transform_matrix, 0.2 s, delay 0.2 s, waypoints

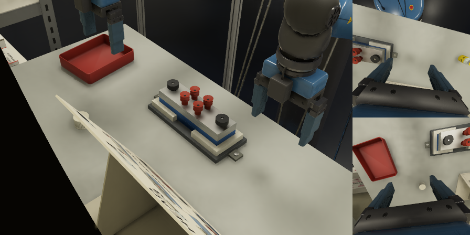R 526 -202 166, 0 0 -100, 0 100 0, 94. L 424 207 130, 0 0 -100, 0 100 0, 94. Base. Camera 920 455 608, -51 -54 -67, -73 68 1
right matrix: -1.000 0.001 0.002 0.526 0.001 1.000 0.000 -0.202 -0.002 0.000 -1.000 0.166; gripper: 0.094
left matrix: -1.000 0.000 0.000 0.424 0.000 1.000 0.000 0.207 0.000 0.000 -1.000 0.130; gripper: 0.094
base: 0.000 0.000 0.000

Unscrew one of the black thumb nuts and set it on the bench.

right matrix: -1.000 0.000 0.002 0.495 0.000 1.000 0.000 -0.146 -0.002 0.000 -1.000 0.156; gripper: 0.073
left matrix: -1.000 0.000 0.000 0.424 0.000 1.000 0.000 0.207 0.000 0.000 -1.000 0.129
